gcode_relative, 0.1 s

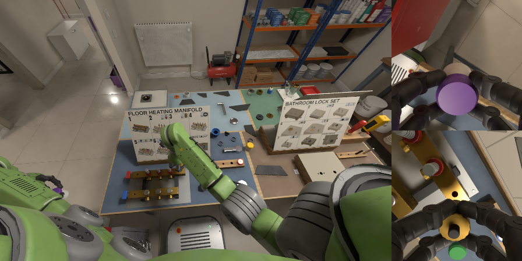R 395 42 167, 0 0 -100, 84 -54 0, 0, tips 20 -7 143, 18 8 144, -18 8 144, -18 -12 145. L 300 557 203, 0 0 -100, 86 51 0, 21, tips 18 19 145, 18 -18 145, -18 -17 145, -18 18 145. Base. Head -6 54. Camera 105 -5 844, 58 -6 -81, -10 -100 0

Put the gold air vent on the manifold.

T1 G91 G1 X0.5 Y0.4 Z-0.1 A0.0 B0.1 C0.7 S0.0
T2 G91 G1 X0.0 Y0.0 Z0.0 A0.0 B0.0 C0.0 S6.6
